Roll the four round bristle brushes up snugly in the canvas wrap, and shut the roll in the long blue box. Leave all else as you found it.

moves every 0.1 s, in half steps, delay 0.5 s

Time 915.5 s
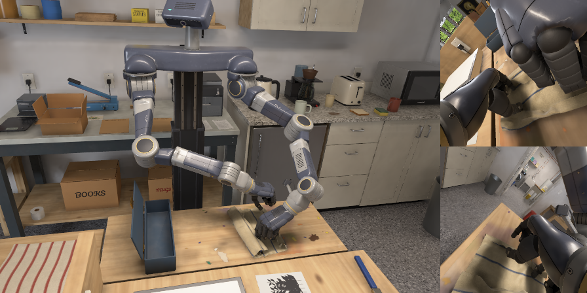C526 R553680497525597506593474526015t515525624i515568625m507543574r490540566l479539560e441626498 L549690463492600498596508526020t515478625i515429626m507457574r490460566l479461559e584615540

R509498504498502501500t500504500i500496500
R508500503499502503500t500502500
Rt500507499i501493499m500500498r500500498l500500498
Rt500499500i500499500m499500500r500499500l501500500
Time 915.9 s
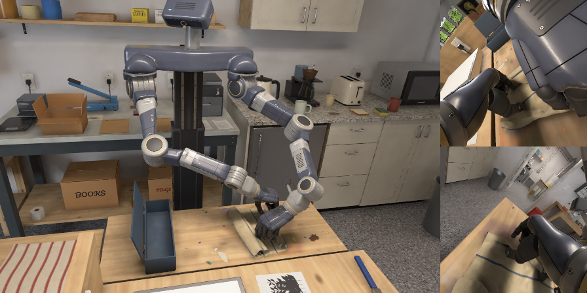C526 R556688497518598505595481526015t515525624i515568625m507543574r490540566l479539560e449626501 L549690463492600498596509526020t515478624i515429626m507457574r490460566l479461559e584615540

Rt500504499i500496499r500500499l500500499
Rt500499501i500502501m500500501r500500501l500500501
Rt500502500i500498500
Rt500505499i501494499m500500498r500500499l500500499
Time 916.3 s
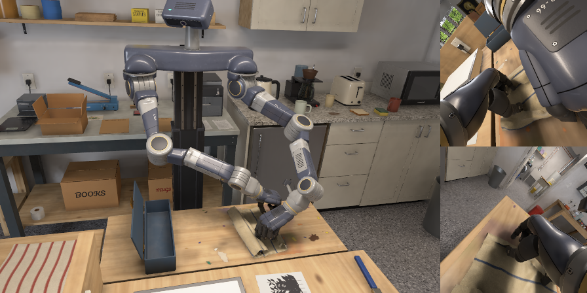C526 R559690498516599505595484526009t515530624i515563625m507543574r490540566l479539560e453625502 L549690463492600498596508526020t515478624i515429626m507457574r490460566l479461559e584615540

Rt500499500i500501500m500500501r500500501l500500501
Rm500500501
R498498501498500501500t500499501i500500501r500500501
R498498501497500506500t500503500i500496500e512482493
